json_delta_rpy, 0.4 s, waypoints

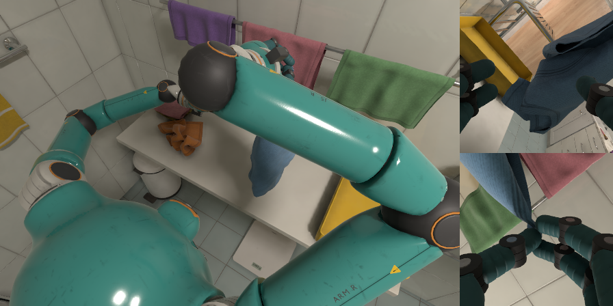R 424 -89 1384, 89 1 -46, 26 81 53, 0, tips 0 -4 142, 12 7 145, -12 3 144. L 490 70 1130, 19 -98 -3, -67 -15 73, 68, tips 0 43 146, 12 -42 147, -12 -42 147. Base. Camera 35 -254 1667, 48 37 -79, 58 -81 -2

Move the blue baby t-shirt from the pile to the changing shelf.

{"right": {"position": {"x": 0.0, "y": 0.0, "z": 0.1}, "thumb": {"thumb_x": 0.0, "thumb_y": 8.0, "thumb_z": -4.1}, "index": {"index_x": 0.0, "index_y": -9.8, "index_z": -4.3}, "middle": {"middle_x": 0.0, "middle_y": -4.9, "middle_z": -2.4}}, "left": {"position": {"x": 0.9, "y": -12.2, "z": 5.6}, "rotation": {"roll": 3.0, "pitch": -16.1, "yaw": -3.6}, "grip": 0.48, "thumb": {"thumb_x": 0.0, "thumb_y": -3.9, "thumb_z": 0.0}, "index": {"index_x": 0.0, "index_y": 4.7, "index_z": 0.0}, "middle": {"middle_x": 0.0, "middle_y": 4.0, "middle_z": 0.0}}}
